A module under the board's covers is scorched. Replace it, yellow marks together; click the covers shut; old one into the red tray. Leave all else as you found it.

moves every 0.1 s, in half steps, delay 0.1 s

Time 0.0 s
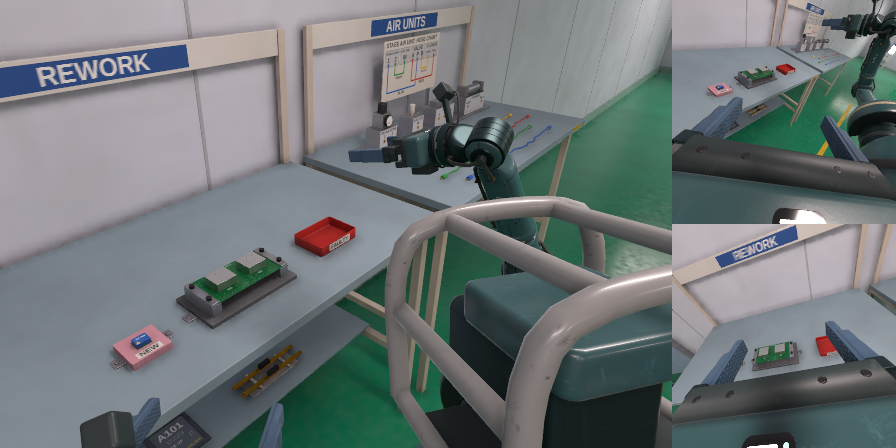C529 R517573452424526560563507577110e591626429 L471593327508526596600497492110e435645252

hold
R500494500 L500494500
R500482500e500482500 L500482500e500482500
R500464500e500464500 L500464500e500464500
R501452498e500452500 L500452500e499452502
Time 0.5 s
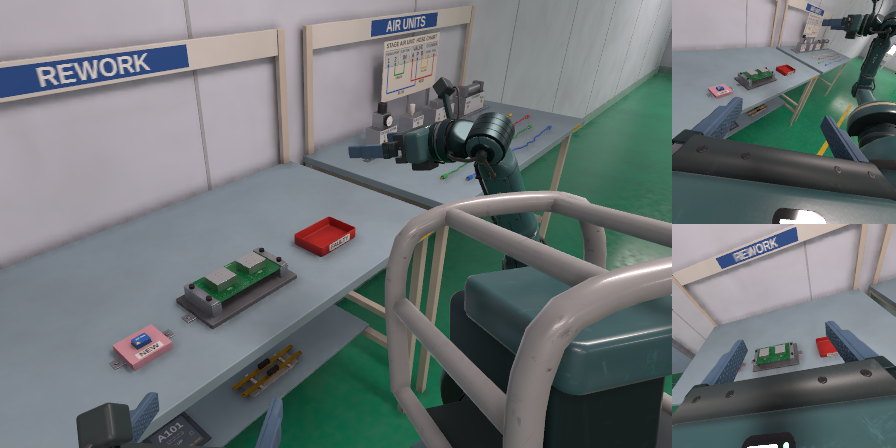C529 R517570452424526560563507577110e591624429 L471590327508526596600497492110e435643253

R500450500e503448500 L500450500e498448503
R500456500e500454500 L500456500e499454502
R500460500e500460500 L500460500e500460500
R500464500e500466500 L500466500e501466498
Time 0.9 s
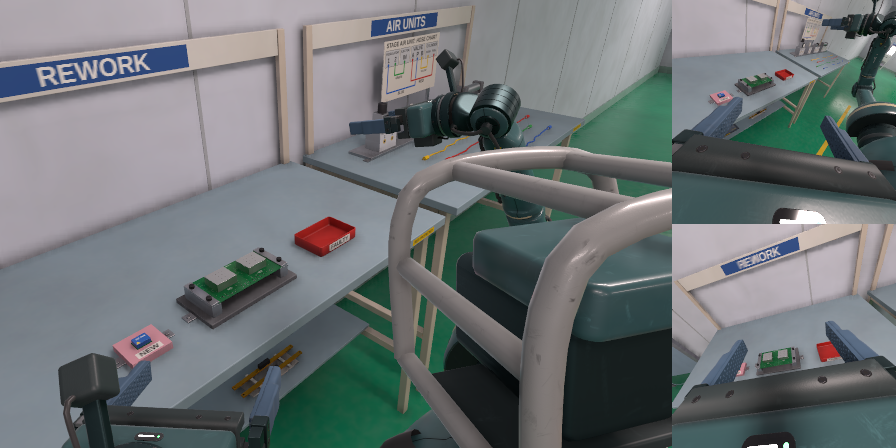C529 R517560451424526560563507577110e592613429 L471580327508526596600497492110e434632253

R500474500e497476500 L500474500e505474496
R500490500
L500498500
hold
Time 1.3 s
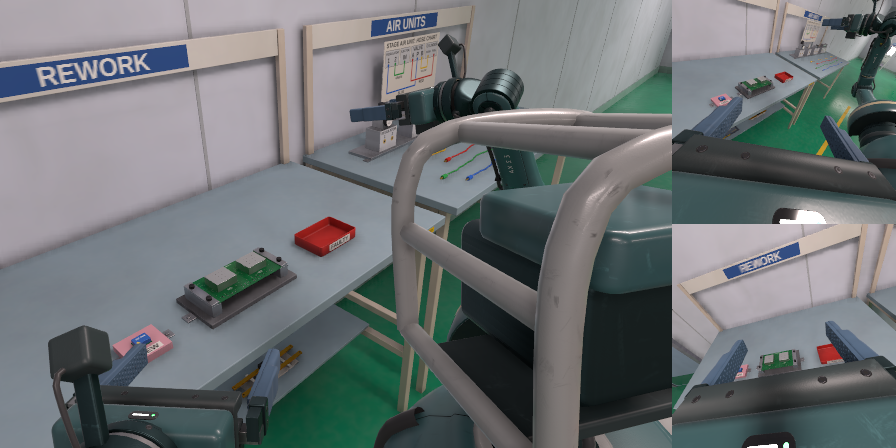C529 R517556451424526560563507577110e591608429 L471576327508526596600497492110e435627252

hold
hold
B501499499
B504496496
B510490490
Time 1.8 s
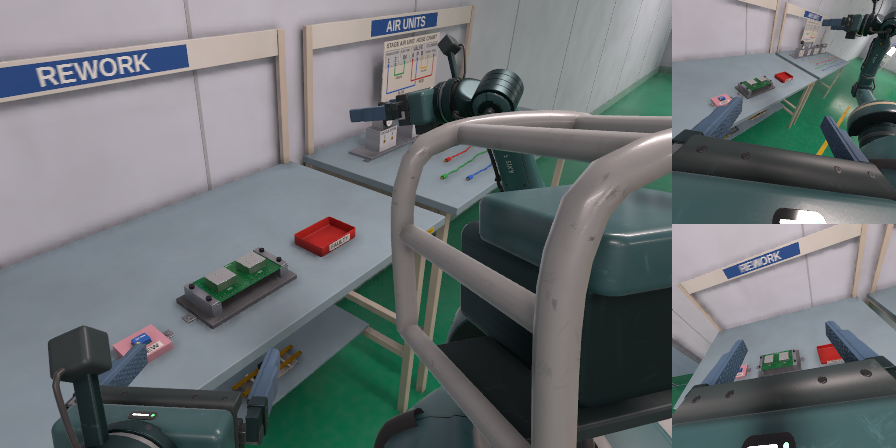C529 R517556452424526560563507577110e591608429 L471575327508526596600497492110e435627253

B517484483
B524477477
B529472473
B533468469
